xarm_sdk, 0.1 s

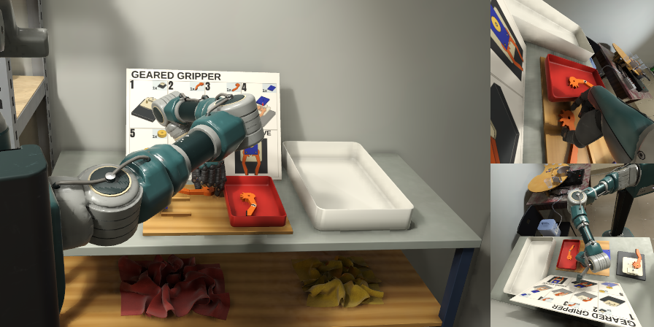R 455 -519 24, -1 -1 -100, -83 -56 2, 26, tips 15 19 124, 15 75 125, 7 43 74, -10 40 66, -21 39 60. Base. Camera -683 12 656, 80 -44 -41, -46 -89 7
arm.set_servo_cartesian([454.6, -519.4, 23.7, 179.0, -0.4, -55.8])
arm.set_gripper_position(226)
arm.move_thumb(15.2, 18.8, 123.9)
arm.move_index(14.8, 75.2, 125.4)
arm.move_middle(6.6, 43.4, 73.9)
arm.move_ring(-10.0, 40.1, 66.1)
arm.move_little(-21.5, 39.1, 59.8)
base.move(0.0, 0.0, 0.0)

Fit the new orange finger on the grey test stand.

arm.set_servo_cartesian([454.4, -519.5, 22.1, 178.9, -0.3, -55.8])
arm.set_gripper_position(184)
arm.move_thumb(15.2, 22.8, 123.9)
arm.move_index(14.8, 69.2, 125.4)
arm.move_middle(6.6, 43.5, 74.1)
arm.move_ring(-10.0, 40.3, 65.9)
arm.move_little(-21.0, 38.9, 59.8)
base.move(0.1, 0.0, 0.0)
